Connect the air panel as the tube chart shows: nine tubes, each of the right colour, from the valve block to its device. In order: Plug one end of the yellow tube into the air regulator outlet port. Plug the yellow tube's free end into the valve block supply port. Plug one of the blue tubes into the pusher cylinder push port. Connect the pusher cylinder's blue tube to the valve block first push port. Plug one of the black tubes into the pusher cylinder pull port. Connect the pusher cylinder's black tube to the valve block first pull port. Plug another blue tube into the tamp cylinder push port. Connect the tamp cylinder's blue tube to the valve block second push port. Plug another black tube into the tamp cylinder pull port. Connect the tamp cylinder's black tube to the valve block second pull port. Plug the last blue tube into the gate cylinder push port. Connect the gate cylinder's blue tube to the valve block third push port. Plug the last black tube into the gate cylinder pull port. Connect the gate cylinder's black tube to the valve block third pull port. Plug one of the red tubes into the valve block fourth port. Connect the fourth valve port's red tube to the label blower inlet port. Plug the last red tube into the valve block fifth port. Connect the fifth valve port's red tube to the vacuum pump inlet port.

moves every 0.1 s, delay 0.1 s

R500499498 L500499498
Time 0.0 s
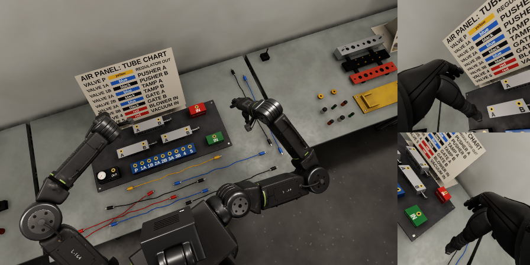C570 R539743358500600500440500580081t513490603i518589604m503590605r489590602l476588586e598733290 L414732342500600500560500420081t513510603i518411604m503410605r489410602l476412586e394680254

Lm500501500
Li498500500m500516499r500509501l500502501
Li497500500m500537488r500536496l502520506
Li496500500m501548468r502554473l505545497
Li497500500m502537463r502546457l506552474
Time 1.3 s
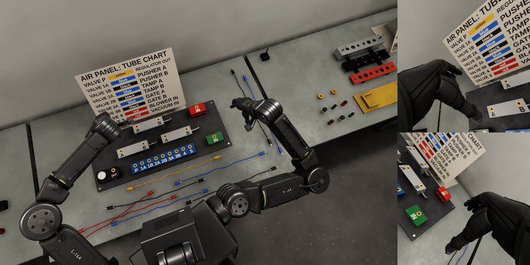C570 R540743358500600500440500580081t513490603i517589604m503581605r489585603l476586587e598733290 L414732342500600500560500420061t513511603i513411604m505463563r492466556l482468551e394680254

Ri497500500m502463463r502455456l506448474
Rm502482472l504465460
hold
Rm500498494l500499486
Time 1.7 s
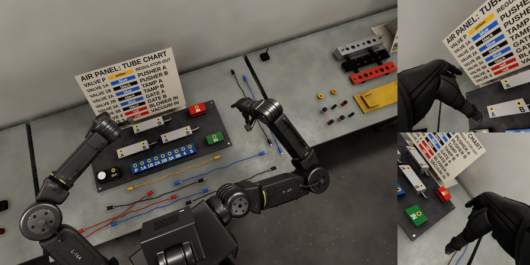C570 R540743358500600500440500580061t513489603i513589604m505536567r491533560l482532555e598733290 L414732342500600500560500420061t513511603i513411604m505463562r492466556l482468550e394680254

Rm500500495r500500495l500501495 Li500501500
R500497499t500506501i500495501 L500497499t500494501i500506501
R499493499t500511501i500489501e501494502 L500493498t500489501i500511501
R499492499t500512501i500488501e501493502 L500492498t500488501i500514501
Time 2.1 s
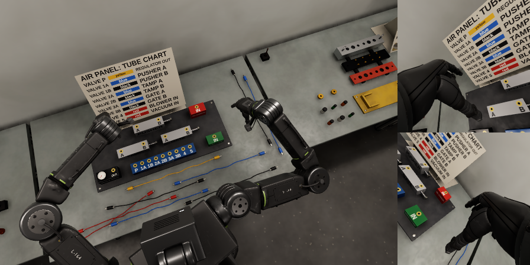C570 R540743358500600500440500580053t513495604i513583605m505536562r491533556l482533550e598733290 L414732342500600500560500420053t513505604i513417605m505463562r492467556l482468550e394679254

R499494498t500513500i500487500 Lt500487500i500514500
Rt500512500i500487500 Lt500488500i500513500
Rt500513500i500487500 Lt500487500i500512500
Rt500513500i500488500 Lt500487500i500512500
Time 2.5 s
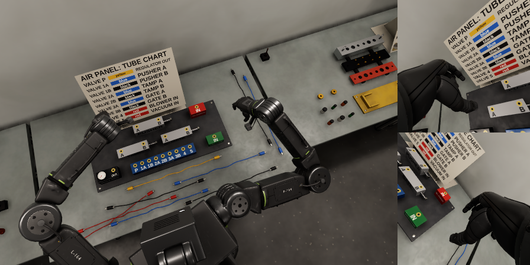C570 R539741358500600500440500580032t513508604i513569605m505536562r491533555l482533550e598731290 L414730342500600500560500420032t513492604i513432605m505463562r492467556l482468550e394679254

Rt500511500i500495500 Lt500489500i500505500
Ri500495500 Li500504500
Rt500502500i499497500 Lt500499499i500504499r500500499l500500499
R500498497i500498500 L499499497t500495499i500511498m500500498r500500498l501500498
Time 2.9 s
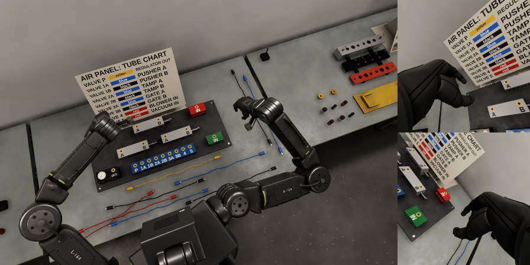C570 R539741358500600500440500580016t513520605i513560605m505536562r491533555l482533550e598731290 L414730342500600500560500420016t513480604i513441605m505463562r492467556l482468550e394679254

Rt500506499i500493499m500500499r500501499l501500499 Lt499500500i499500500m500501500r500500499l501500500
Rt500502500i500497500m500500501r500501500l501500500 Lt500494499i500503499m500500499l501500500
R500498498t501508498i501492498m500500499r500501499l500500499 Lt500501500i500495501m500500501r500500501l500500501
Rt500498500i500502500m500500501r500500501l500500501 L500499498
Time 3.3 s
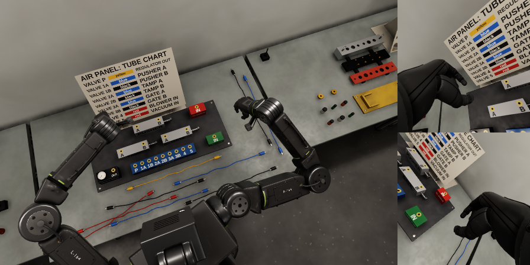C570 R539741358500600500440500580010t513523604i513555605m505536562r491534555l482533550e598731290 L414730341500600500560500420010t513477604i513445604m505463561r492467555l482468550e394679254

Lt500503501m500500501
Ri499505501
L500498498
R500494498e501493499 L500494498e501496501
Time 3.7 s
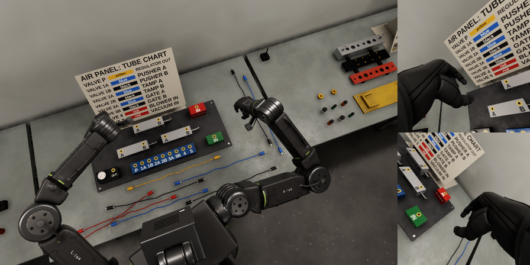C570 R539741358500600500440500580013t513521604i513558605m505536562r491534556l482533550e598731290 L414730341500600500560500420015t513480604i513442605m505463562r492467555l482468550e394679254

R500487498e501485499 L500486498e501488501
R500477498e500477500 L500477498e501480501
R500469498e499474503 L500470498e501474500
R500468498e499473503 L499468498e501473501
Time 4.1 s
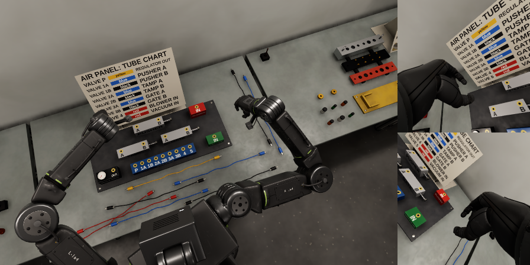C570 R539736358500600500440500580014t513521604i513558605m505536562r491534556l482533550e598728290 L414725341500600500560500420015t513480605i513442605m505463562r492467555l482468550e394675254

R500469499e499472503 L499469499e501473501
R500471499e500472501 L500471499e501473501
R499472499e500472501 L500473499e501474501
R499473498e500474500 L500474498e500474501
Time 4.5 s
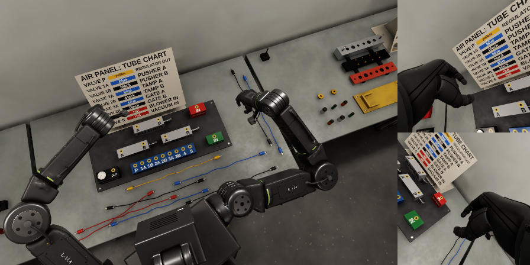C570 R540726358500600500440500580014t513521604i513558605m505536562r491534556l482533550e598719291 L414715341500600500560500420015t513480605i513442605m505463562r492467555l482468550e394666253

R499475498e500474499 L500475498e500474501
R500479498e501474497 L500479498e499475502
R500486498e501482497 L500486498e500483502
L500494498
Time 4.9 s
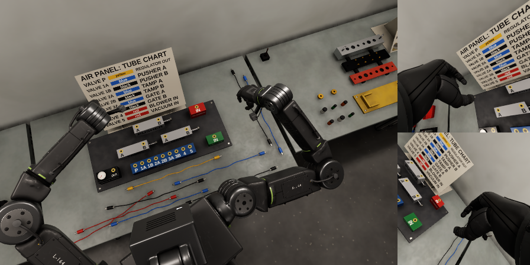C570 R539718358500600500440500580014t513521604i513558605m505536562r491534556l482533550e598708290 L414707341500600500560500420015t513480605i513442605m505463562r492467555l482468550e394655254

hold
hold
B499501497
B493507486
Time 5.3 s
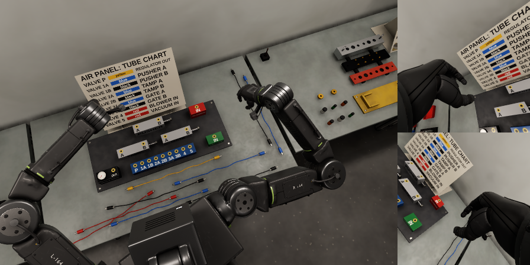C570 R540718358500600500440500580014t513521604i513558605m505536562r491534556l482533550e598707290 L414707342500600500560500420015t513480605i513442605m505463562r492467555l482468550e394655254

B485516468
B477525451
B473531439
B470534434
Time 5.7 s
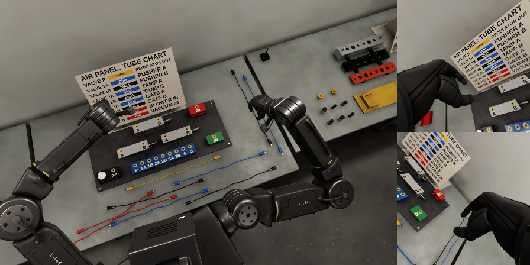C570 R553718340500600500450500587014t513521604i513558605m505536562r491534556l482533550e603708264 L427707339500600500550500413015t513480605i513442605m505463562r492467555l482468550e395655253

B471533435
B474528444
B481521458
B489511476
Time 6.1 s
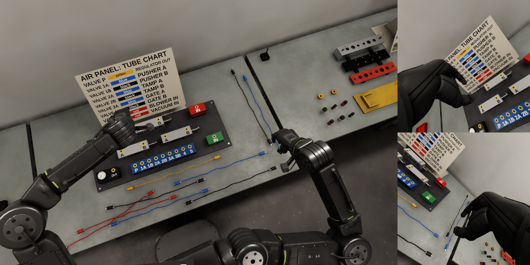C570 R566717314500600500464500593014t513521604i513558605m505536562r491534556l482533550e605707237 L441706332500600500536500407015t513480605i513442605m505463562r492467555l482468550e398655254

hold
hold
hold
hold
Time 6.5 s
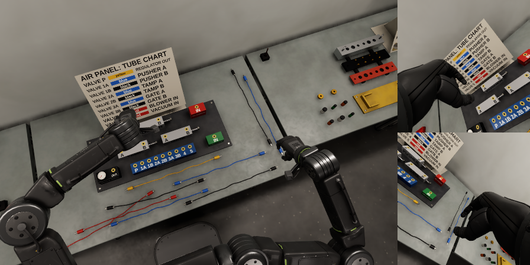C570 R569718312500600500466500594014t513521604i513558605m505536562r491534556l482533550e605707229 L444707333500600499534499406015t513480605i513442605m505463562r492467555l482468550e399655254

hold
hold
hold
hold
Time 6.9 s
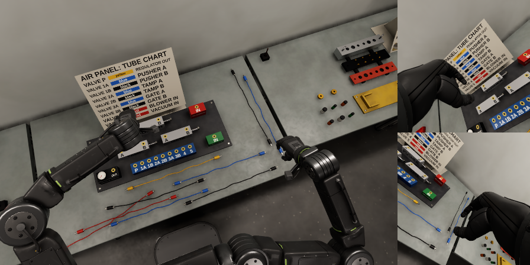C570 R569717310500600500466500594014t513521604i513558605m505536562r491534556l482533550e605707229 L444706331500600500534500406015t513480605i513442605m505463562r492467555l482468550e399655254

hold
hold
R500501499500501501500
R501505500500504502500
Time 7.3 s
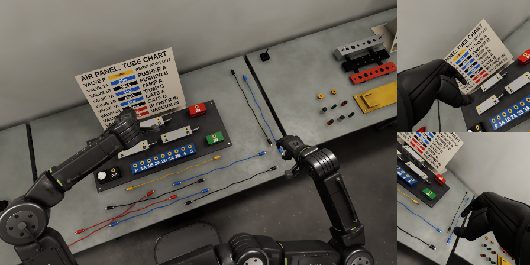C570 R569718311500600500466500594014t513521604i513558605m505536562r491534556l482533550e605707229 L444707332500600500534500406015t513480605i513442605m505463562r492467555l482468550e399655254

R502511503499507504500e499508499
R503517505498509506500e497513501
R503523508497512508500e496517503
R503529510497514509500e495520501
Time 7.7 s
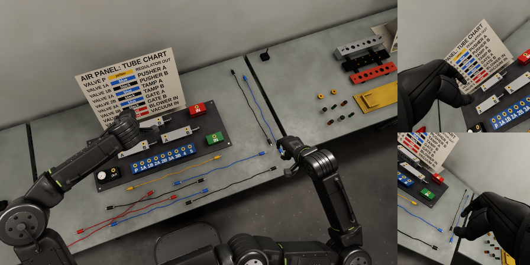C570 R570723313493600498475500597014t513521604i513558605m505536562r491534556l482533550e604711229 L444707332500600500534500406015t513480605i513442605m505463562r492467555l482468550e399655254

R501536512496516510500e494524502
R498542513496518512500e492527502
R494548514495519513500e490530504
R488554516495519514500e488532506 L499499498
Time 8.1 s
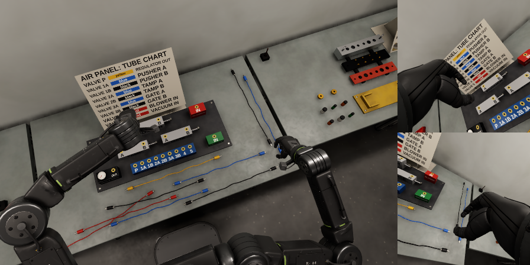C570 R570734317482598496492503600014t513521604i513558605m505536562r491534556l482533550e602717229 L444707332500600500534500406015t513480605i513442605m505463562r492467555l482468550e399655254

R480559517494519515500e485536509
R470563518494518515500e481539512
R458565518494518515500e478541515
R446565518494516515500e474541519
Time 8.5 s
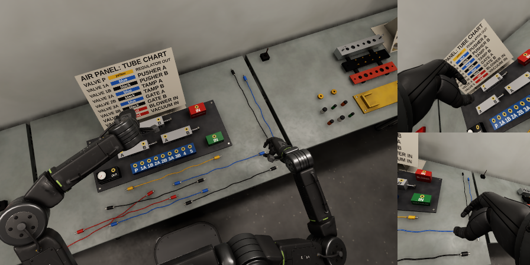C570 R560757324462592494514512598014t513521604i513558605m505536562r491534556l482533550e596731233 L444707332500600500534500406015t513480605i513442605m505463562r492467555l482468550e399655254

R433563516495513515500e471540522
R421559515495510515500e468538526
R409553512497508514500e465536530
R399546508498505513500e462532533
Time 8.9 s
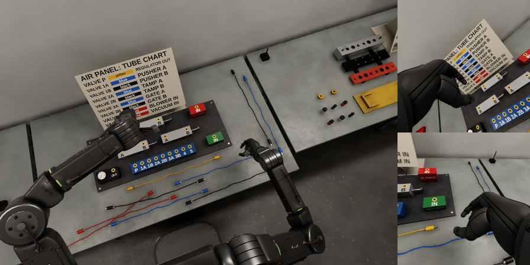C570 R536777330446584494524522594014t513521604i513558605m505536562r491534556l482533550e586744242 L444707332500600500534500406015t513480605i513442605m505463562r492467555l482468550e399655254

R391537503500501512500e460528535
R386528497501498511500e458523538
R384520491503495510500e457518539
R385512484505493510500e457513540
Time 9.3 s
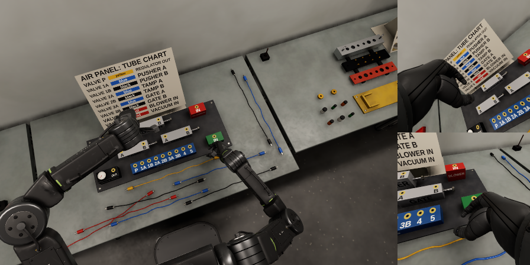C570 R504788331437578494522525594014t513521604i513558605m505536562r491534556l482533550e576751251 L444707332500600500534500406015t513480605i513442605m505463562r492467555l482468550e399655254

R390506477507490509500e458507540
R396502470508488508500e460503540
R405499465508486507500e461498539
R415498462509485506500e463494537
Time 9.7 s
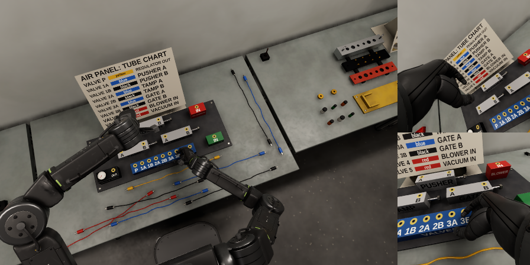C570 R467791324431572492509520598014t513521604i513558605m505536562r491534556l482533550e562755264 L444707332500600500534500406015t513480605i513442605m505463562r492467555l482468550e399655254

R426498460509484505500e465490535
R437499460509484504500e468488532
R448501461509484503500e471486530
R459503464508484503500e475485527
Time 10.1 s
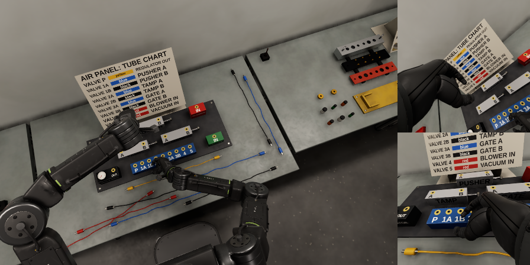C570 R440790310429569487489508599014t513521604i513558605m505536562r491534556l482533550e548752278 L444707332500600500534500406015t513480605i513442605m505463562r492467555l482468550e399655254

R469504467508485502500e478485524
R476505471507487501500e481485520
R483505476506489500500e484487517
R488505481504491500500e487488513
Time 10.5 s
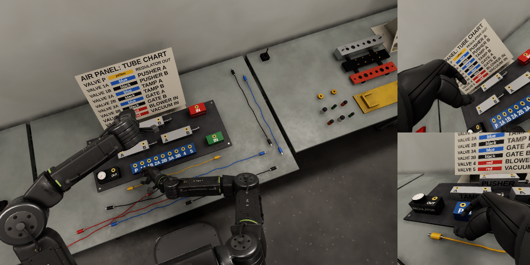C570 R431792301430570482475500597014t513521604i513558605m505536562r491534556l482533550e542748283 L444707332500600500534500406015t513480605i513442605m505463562r492467555l482468550e399655254

R493504486503493499500e491491510
R496503491502495499500e494493507
R498501495
hold
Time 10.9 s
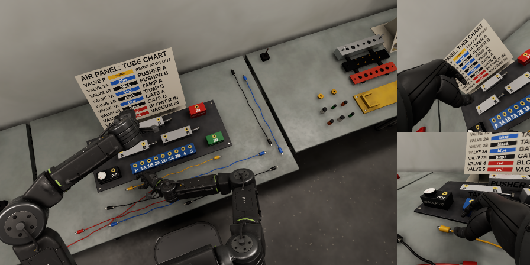C570 R429794297432571479468497595014t513521604i513558605m505536562r491534556l482533550e539745287 L444707332500600500534500406015t513480605i513442605m505463562r492467555l482468550e399655254

hold
R489504495
R479510491500499500500
R472516488
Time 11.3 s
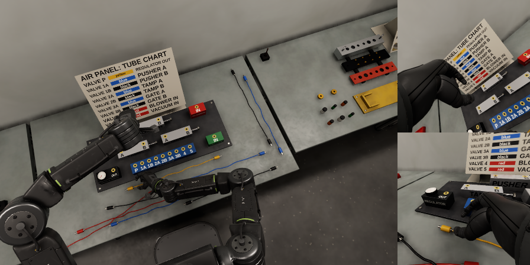C570 R426795296433571479467497594014t513521604i513558605m505536562r491534556l482533550e536746287 L444707332500600500534500406015t513480605i513442605m505463562r492467555l482468550e399655254

R473519489
R480521491e476511490
R487522494
R495520497
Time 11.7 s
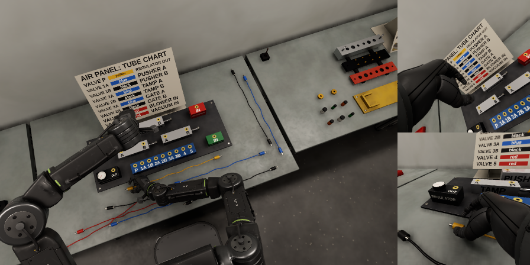C570 R419801293433571478466497594014t513521604i513558605m505536562r491534556l482533550e529749284 L443707332500600500534500406015t513480605i513442605m505463562r492467555l482468550e399655254

R498515498
R500509499
hold
hold
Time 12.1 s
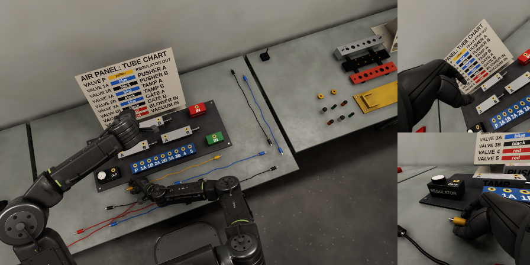C570 R418806293433571479466497594013t515521604i513558605m505536562r491534556l482533550e526752281 L444706332500600500534500406015t513480605i513442605m505463562r492467555l482468550e399655254

R500501499t498501500i500498500
Rt498503500i500496500
hold
Rt498504500i500495500
Ri500495500
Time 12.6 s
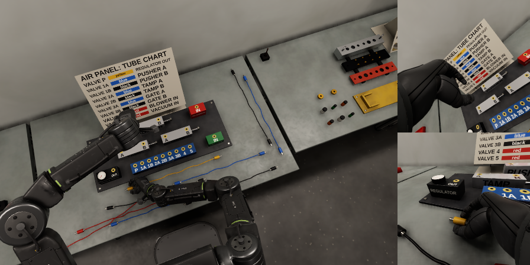C570 R418806293433571479466496594010t515523604i513555605m505536562r491534556l482533550e526752281 L444707332500600500534500406015t513480605i513442605m505463562r492467555l482468550e399655254

Rt498503500i500495500
Rt498503500i500494500
Rt498504500i500494500
Rt498504500i500493500
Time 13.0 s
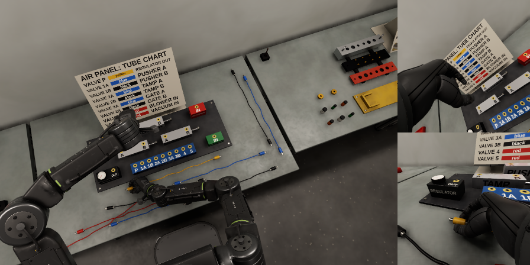C570 R418806293433571479467496594006t514526605i513551606m505536562r491534556l482533550e526752281 L444707332500600500534500406015t513480605i513442605m505463562r492467555l482468550e399655254

R500502498500500499500t498500500i500496499
R500502498t499506498i501491497m500500499r500500499l500500499
Rt499511496i502486494m500500497r500500497l500500498
Rt500515495i503483493l501500498
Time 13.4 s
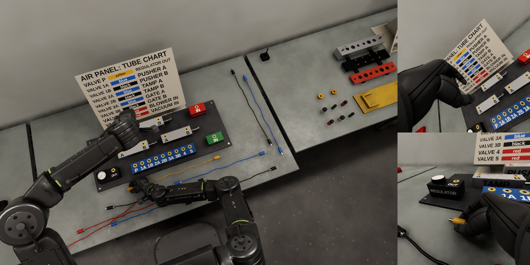C570 R418806293433571479467496594004t514526605i513550606m505536562r492534555l482533550e526752281 L444707332500600500534500406015t513480605i513442605m505463562r492467555l482468550e399655254

Ri503485494m500500497l501500498
R500502499i503485494m500500497r500500498l501500498
R500502499t499515495r500500498
hold
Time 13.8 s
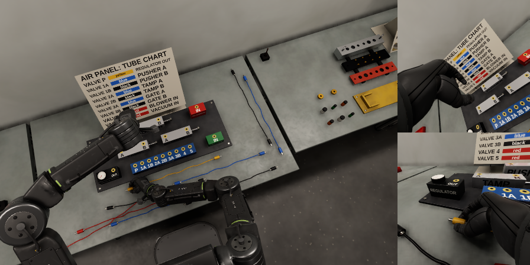C570 R418806293433571479467497594003t515527604i515549606m505537558r492534552l483533547e526752281 L444707332500600500534500406015t513480605i513442605m505463562r492467555l482468550e399655254

Rm500500497r500500498l500500498
hold
hold
R499487499501498498500m500500498r500500498l500500498
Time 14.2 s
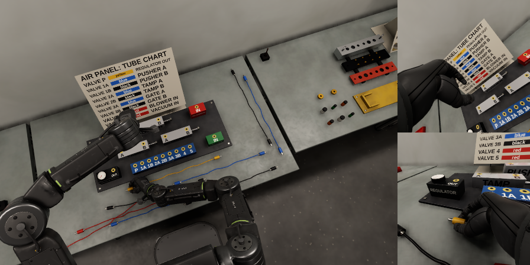C570 R418806293433571479466497594003t516527604i515549606m505537555r492534550l482533545e526752281 L444707332500600500534500406015t513480605i513442605m505463562r492467555l482468550e399655254

R499472499502494495500
R497458499505488489500t500513496i501487495m500501498r500501498l500501498e493458539
R498455499508482484500t501511497i500488496e485442546
R498457499511478480500t502513496i500487495r500501499e478432546
